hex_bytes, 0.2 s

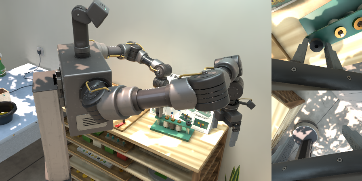R 354 656 868, 0 100 0, 30 0 -95, 110. L 157 928 1431, 0 100 0, 36 0 -93, 38. Base. Camera 1029, 1 47 88, 100 -2 0

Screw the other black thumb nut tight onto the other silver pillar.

8008008008008008000007FB7FE8018017FF7F8D60800800800
